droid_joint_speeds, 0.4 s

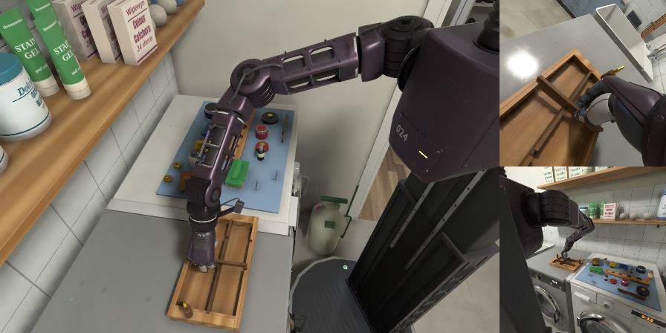R joints 74 23 -114 70 99 -32 -25, 520 -46 903, -8 -16 -98, 38 91 -18, 1, tips 12 32 104, 19 45 105, 5 45 105, -9 36 47, -18 35 43. Torso joints 822. Base. Camera 520 323 1603, -18 -67 -72, -96 27 -1

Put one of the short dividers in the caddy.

[0.02, 0.00, -0.07, 0.06, -0.13, 0.09, 0.16, 1.00, 0.000, 0.000, 0.000, 0.000, 0.000, 0.000, 0.000, 0.000, 0.000, 0.000, 0.000, 0.000, 0.000, 0.000, 0.000, 0.000, 0.000, 0.000, 0.000]
